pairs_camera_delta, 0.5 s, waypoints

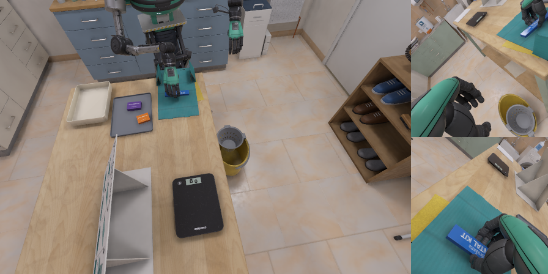R -153 -241 1072, 2 55 83, 14 82 -55, 24, tips 15 29 123, 20 68 125, 4 68 125, -13 68 122, -28 68 109. L 142 -490 1111, 2 55 83, -1 -83 55, 36, tips 15 -21 124, 21 -72 125, 4 -72 125, -13 -73 122, -28 -75 110. Base. Camera 1657, -2 -55 -83

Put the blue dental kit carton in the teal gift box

R: position x=-2 y=-18 z=-22 rotation rx=+0.0 ry=-0.5 rz=-0.2 grip=-15 thumb thumb_x=+1 thumb_y=+19 thumb_z=-6 index index_x=+0 index_y=-12 index_z=-3 middle middle_x=+0 middle_y=-6 middle_z=-2 ring ring_x=+1 ring_y=-4 ring_z=-1 little little_x=+0 little_y=-4 little_z=+0 | L: position x=+0 y=+0 z=+0 thumb thumb_x=+0 thumb_y=+0 thumb_z=+0 middle middle_x=+0 middle_y=+0 middle_z=+0 ring ring_x=+0 ring_y=+0 ring_z=+0 little little_x=+0 little_y=+0 little_z=+0 | base forward=+0 left=+0 turn_left=+0.1
